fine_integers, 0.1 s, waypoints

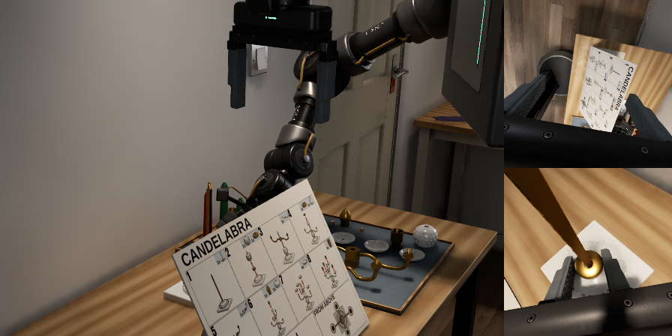R 558 -167 856, 62 34 -71, 49 -87 0, 37. L 419 294 1308, 0 0 -100, 87 -50 0, 110. Camera 399 1167 1507, 5 -95 -31, -100 -7 3
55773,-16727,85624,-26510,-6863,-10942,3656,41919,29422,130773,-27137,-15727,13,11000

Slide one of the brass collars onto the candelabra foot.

55748,-16669,85660,-26409,-6916,-10994,5256,41904,29478,130801,-27135,-15732,15,11000
